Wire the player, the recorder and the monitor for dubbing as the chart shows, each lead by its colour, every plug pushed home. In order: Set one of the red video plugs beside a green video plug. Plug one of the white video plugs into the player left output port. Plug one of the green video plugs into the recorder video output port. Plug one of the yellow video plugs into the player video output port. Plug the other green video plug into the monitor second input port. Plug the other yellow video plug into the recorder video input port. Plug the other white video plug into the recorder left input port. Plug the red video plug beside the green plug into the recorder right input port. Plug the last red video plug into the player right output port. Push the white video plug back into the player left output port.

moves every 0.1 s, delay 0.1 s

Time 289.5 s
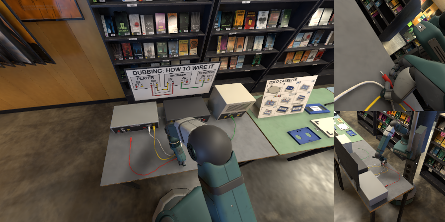C551 R520692302492600495545499411011t517528607i517566608m507544574e526569277 E557551

hold
Rt501505500i501495500
R500501500
Rt500505500i501495500
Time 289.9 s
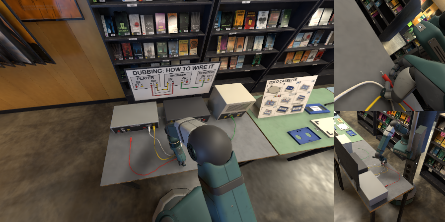C551 R520692302492600495545499411008t518530607i518564608m507544574e526569277 E557551

Ri501495500
Ri500495500
Ri500495500
Rt500498499i500499499
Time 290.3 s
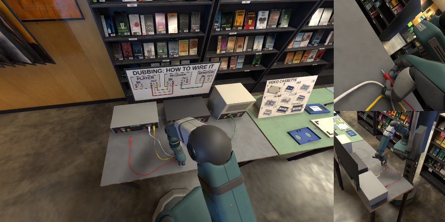C551 R520692302492600495545499411002t518534607i518558608m507544574e526569277 E557551

Rt501502498i501496498m500500498
Rt501504498i501496498m500500497
Rm500500497
Rm500500497
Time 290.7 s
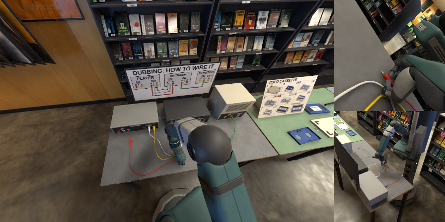C551 R520692302492600495545499411001t518534606i519556608m507544572e526569277 E557551

R500500501i500496499m500500497
Ri500496498m500500497
Rm500500497
hold
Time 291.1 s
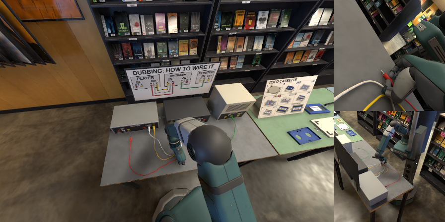C551 R520692302492600495545499411001t518534606i519556608m507544568e526569278 E557551

Rt500504498i501496498m500500497
hold
hold
hold
hold
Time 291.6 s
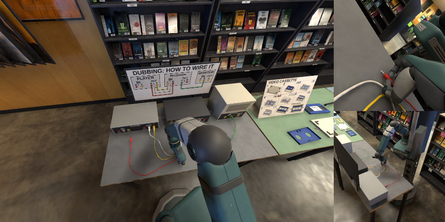C551 R520692302492600495545499411001t518534606i519556608m507544565e526569278 E557551

hold
hold
R499500501
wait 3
R500496500t500505498i500495498m500501499
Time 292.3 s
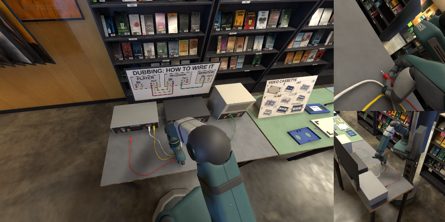C551 R520692302492600495545499411001t518534606i519556608m507544565e526569278 E557551

R500492499i501494497m500501498
R500489499
R501489499501499501500
R503488502501498503500
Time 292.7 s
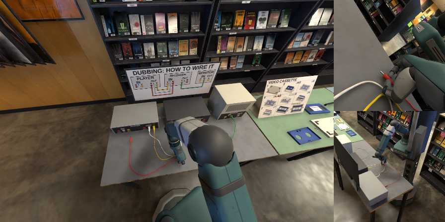C551 R520689302492600495545499411001t517534606i519556608m507545563e526568276 E557551

R505488504500497504500
R507489506499496506500
R508491507500495507500
R509492509500494508500
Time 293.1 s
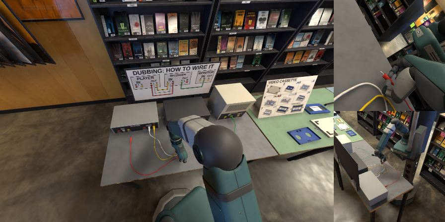C551 R521685304487599495549502413001t517534606i519556608m507545563e529564274 E557551

R509492511500493509500
R509494512501492509500
R509495512502492509500
R508495513503491510500
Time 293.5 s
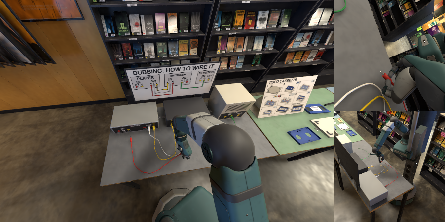C551 R525681308475597494557509418001t517534606i519556608m507545563e534562274 E557551

R508495514505490510500
R507496516506490510500
R507497516506489509500
R507497517507488509500
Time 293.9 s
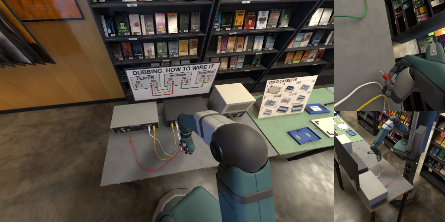C551 R527680313464593495564520426001t517534606i519556608m507545563e538561273 E557551

R506498518507488509500
R506498519508488508500
R505499519508487507500
R504499520509487507500
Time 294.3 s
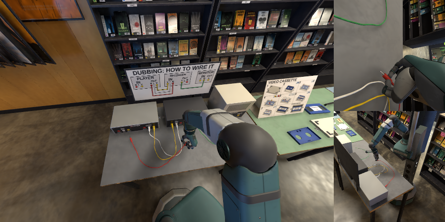C551 R530679321452588496573537442001t517534606i519556608m507545563e541560273 E557551

R503500520509487506500
R502500519508487505500
R502501517508487505500
R501503517508487504500
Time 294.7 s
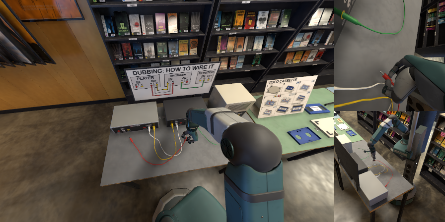C551 R531678330445583496578550461001t517534606i519556608m507545563e543560274 E557551

R500503517508488503500
R499503517508489503500
R499503516508489502500
R499503516507489502500
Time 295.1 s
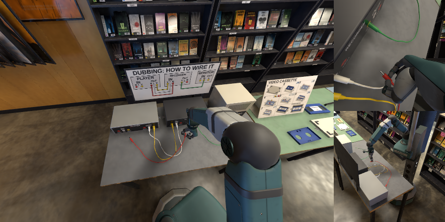C551 R531679337441581495580557481001t517534606i519556608m507545563e544561275 E557551

R498503517506490501500
R497503517506492501500
R497504515505493501500
R497503514504494500500
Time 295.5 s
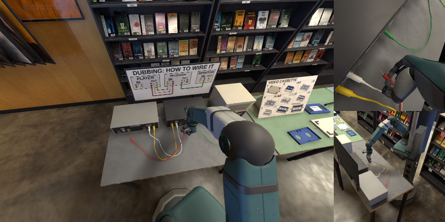C551 R530681343440580494580560498001t517534606i519556608m507545563e544563277 E557551

R497503513504495500500
R497503512504495500500
R497503510503496500500
R498502510502497500500
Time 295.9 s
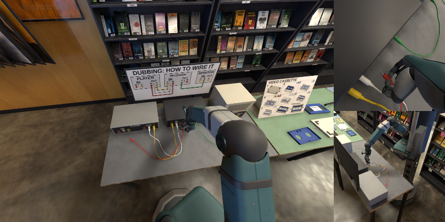C551 R529682349440580493580560507001t517534606i519556608m507545563e544566279 E557551

R498502510502497500500
R499502506
hold
hold
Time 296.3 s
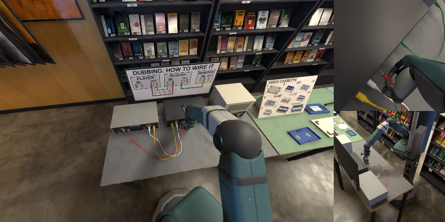C551 R528683352440580492579560512001t517534606i519556608m507545563e543568280 E557551

hold
R500500501
R500501502500499500500
R499501503500498500500
R499502503501498500500
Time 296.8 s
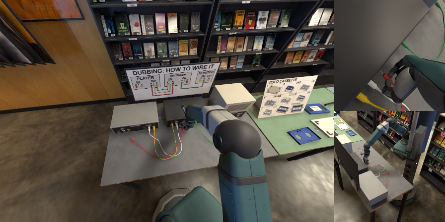C551 R528683353440580492579560512001t517534606i519556608m507545563e543569281 E557551

R499502504501498500500
R500502504501498500500
R500501503500498500500
R499501502
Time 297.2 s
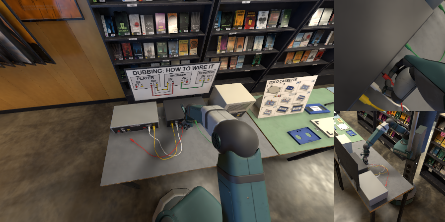C551 R528684355441580491579560515001t517534606i519556608m507545563e543570282 E557551

R499500501500499500500
hold
hold
hold
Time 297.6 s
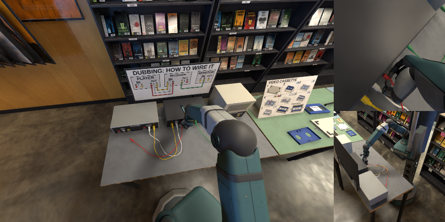C551 R527684355441580490578560517001t517534606i519556608m507545563e543571282 E557551

R501500500
R502500501
R502501502
hold
R500501502
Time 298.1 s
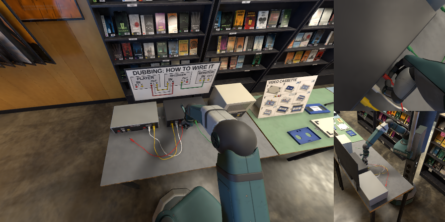C551 R528685356441580490578560517001t517534606i519556608m507545563e543571282 E557551

R499500502
R499500503
R499500503
R500500503
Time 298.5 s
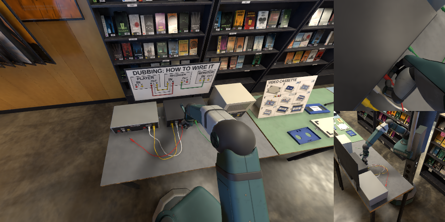C551 R528685356441580490578560517001t516534606i519556608m507545563e543571283 E557551

hold
hold
hold
R500499501
R500499500
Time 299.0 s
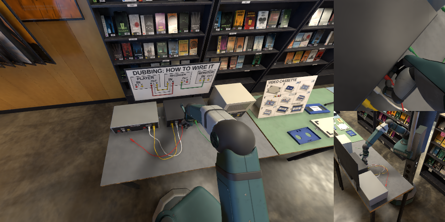C551 R528685356441580490578560517001t516534606i519556608m507545563e543572283 E557551

R500498499
hold
hold
hold
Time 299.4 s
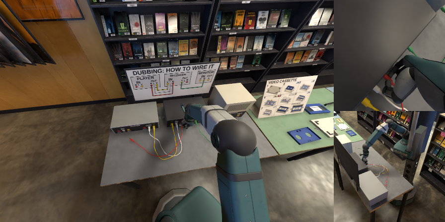C551 R528684356441580491578560517001t517534606i519556608m507545563e543571283 E557551

R500499500
hold
R500499501
R500500502
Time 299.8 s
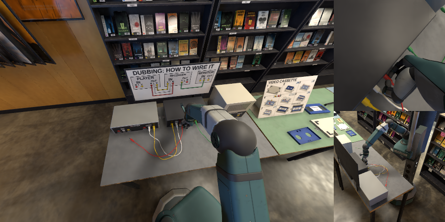C551 R528684356441580490578560517001t517534606i519556608m507545563e543571283 E557551

R500500503
hold
R500499504
hold
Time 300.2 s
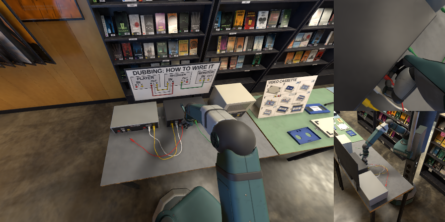C551 R528684357441580490578560516001t516534606i519556608m507545563e543571283 E557551

hold
hold
hold
R500500500501500500500t502506497i501495497
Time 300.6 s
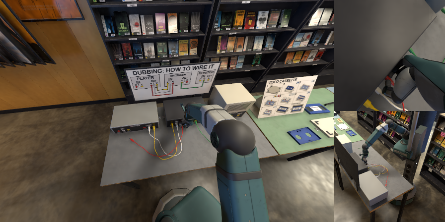C551 R528684357441580490578560517001t517534606i519556608m507545563e543572283 E557551

R500501499502500500500
R500501497502501500500
R500501496502501500500
R500501496502500500500
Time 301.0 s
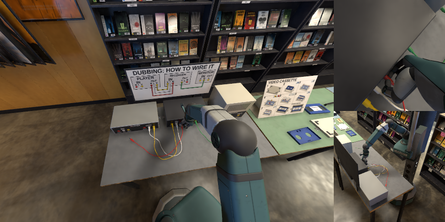C551 R528684357440580493578560517001t518534606i519556608m507545563e543571282 E557551

R500500497502500500500
hold
hold
hold
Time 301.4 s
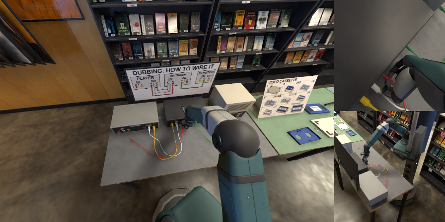C551 R528685356440580495578560518001t518534606i519556608m507545563e543569281 E557551

hold
R500500500501500500500
R499500501
R499500501501500500500
R499499501501500500500
hold
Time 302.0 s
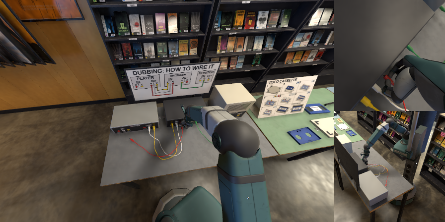C551 R528685356440580496578559519001t518534606i519556608m507545563e543569281 E557551

R500499500501500500500
hold
hold
R501499500
R501499501
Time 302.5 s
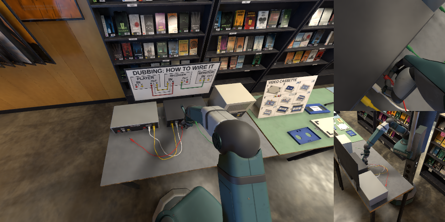C551 R527684356440580497578559520001t518534606i519556608m507545563e543569281 E557551

R501499501
hold
R500500501
R500500502
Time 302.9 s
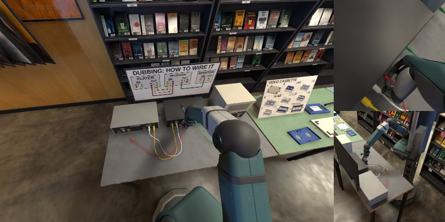C551 R528684357440580497578559520001t518534606i519556608m507545563e543569281 E557551

R500500503
R499499503
R499499503
hold
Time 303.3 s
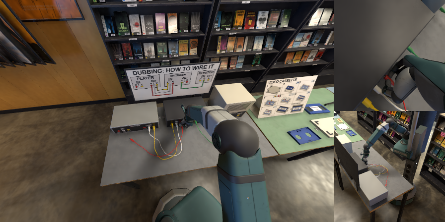C551 R527684357440580496578559520001t517534606i519556608m507545563e543570282 E557551

hold
R500499501
R501499499
R501500498
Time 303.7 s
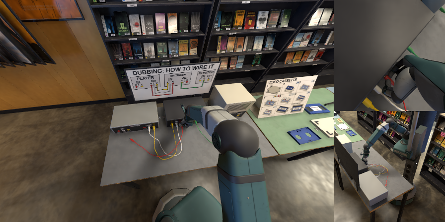C551 R528684357440580497578559520001t518534606i519556608m507545563e543570282 E557551

R500500497
R500499497
R500498499
hold
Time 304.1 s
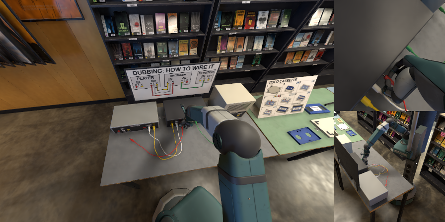C551 R528684356440580497578559520001t518534606i519556608m507545563e543569281 E557551

hold
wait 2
R500499501
hold
R500500502
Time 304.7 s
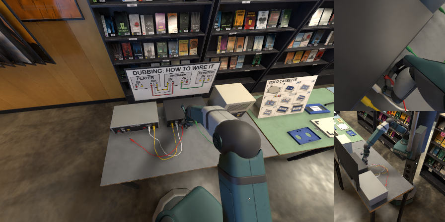C551 R528684357440580497578559520001t518534606i519556608m507545563e543569281 E557551

R500501502
R499500502
R499500502
R500499502
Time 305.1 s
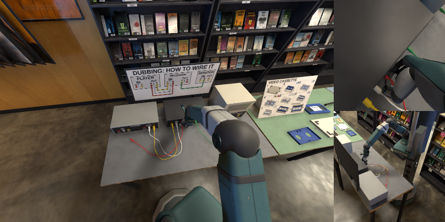C551 R528684358440580497578559520001t518534606i519556608m507545563e543569281 E557551

hold
hold
hold
R500500501501501500500t501507497i501493497
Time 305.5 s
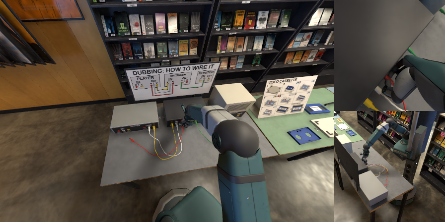C551 R528684358440580497578559520001t518534606i519556608m507545563e543569282 E557551

R500500501501503500500
R499499501502504501500
R499499501502504501500t501508496i501493496
R499499501503504501500
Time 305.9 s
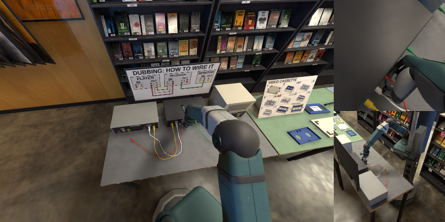C551 R527684358440580500578559518001t518534606i519556608m507545563e543569281 E557551

R499499501503505501500
R499499501504505501500
R500500501505506501500
R500500502506506502500
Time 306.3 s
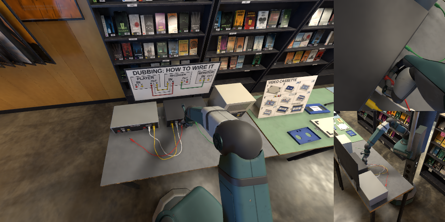C551 R527683359439579507579560516001t517535606i519556608m507545563e543568280 E557551

R500500502506506502500
R500499502506506502500
R500500501505506502500
R500500502505506502500
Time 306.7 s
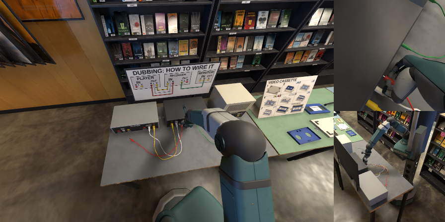C551 R527683360438576519578560514000t517535606i519556608m507545563e543566279 E557551

R500500502504505502500
R500499502504504502500
R500499503503503501500
R500500503503503501500
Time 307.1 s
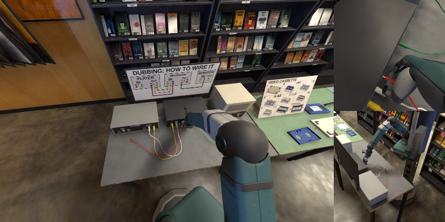C551 R527683360438573527578562512000t517535606i519556608m507545563e543565278 E557551

R499500503502502501500
hold
hold
R500500502
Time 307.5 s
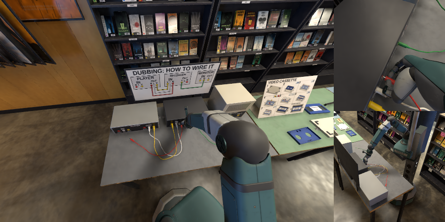C551 R527683361438571532577562511000t517535606i519556608m507545563e543564278 E557551

hold
Rt502505498i501494497
R500500501t500502499i500498499
Rt500499500i500501500
R500500500t500497500i500503500
R500500499t500495502i500504500
Rt500496501
Rt500499500i499504500m500499502
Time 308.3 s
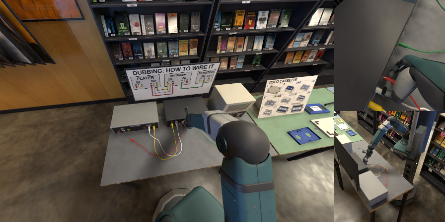C551 R527683361438571532577562512005t517532606i518559608m507545563e543564277 E557551

R500500498t501502499m500499506
R500500496501501500500
R500500494502501501500i500500499m499500506
R501500493502501501500m499500505
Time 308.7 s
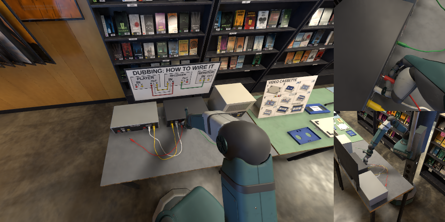C551 R527683359438571533577563511006t517532606i518562609m507544569e543564277 E557551

R501500492502502501500m500500502
R502500492502502501500m500500502
R501499492502502501500m500500502
R501499492502502501500
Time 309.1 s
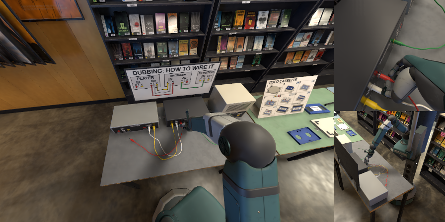C551 R527683357438569536577563512005t517532606i518562608m506543572e543562275 E557551

R500500493502502501500
R501501495
R501501497501501500500
hold
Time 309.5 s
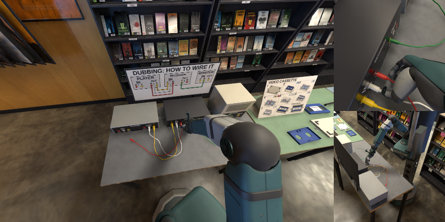C551 R528683354438568539576564511005t517532606i518562608m506543574e543560274 E557551

hold
R500499500500500500500
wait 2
R500500501t500504500i500495500
R500500502
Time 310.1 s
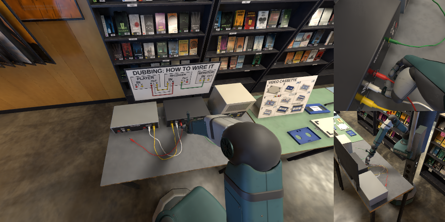C551 R528683354438567540576564511005t517532606i518562608m506543574e543560274 E557551

Rt500504500i500495500
Ri500495500
R500500500i501495500
Rt500496500i501495500
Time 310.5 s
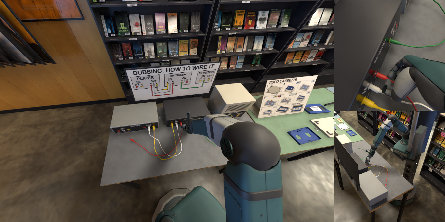C551 R528683355438567540576564511000t517537606i519556608m506543574e543561274 E557551

Rt500499500i500499499
Rt500502499i500497498m500500499
Rt501506497i501496496m500500497
Ri501495497
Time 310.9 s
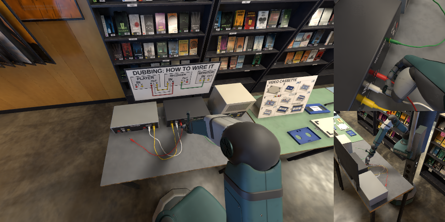C551 R528683355438567540576564511000t517536606i519553607m506543573e543561274 E557551

Rt500502499i500498499m500500497
R500500501m500500497
R500500502m500500497
R499500503i501497499m500500497
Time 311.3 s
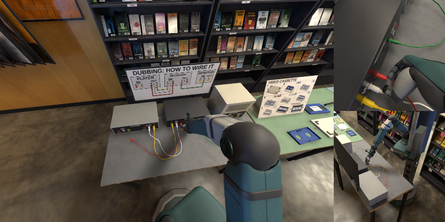C551 R528683355438567540576564511000t517536606i519553607m506543569e543561274 E557551

R499499504t501503499m500500497
R498499505t501504498i501496498m500500497
R499499506t501505498i501495498
R498500507m500501498
